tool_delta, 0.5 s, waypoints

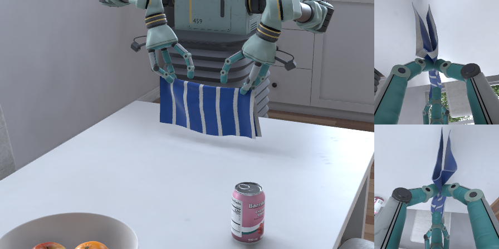R -47 479 1683, 25 93 -26, 84 -8 54, 34, tips 0 -4 144, 6 9 145, -52 30 146. L 145 479 1576, -35 93 7, -1 7 -100, 34, tips 0 4 144, 6 -9 146, -52 -30 146. Camera 657, 0 34 94, 100 1 0

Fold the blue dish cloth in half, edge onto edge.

R500500500501500500485t500503498i492491494m500500500 L500500500500500500485t500496498i494510494m500500500
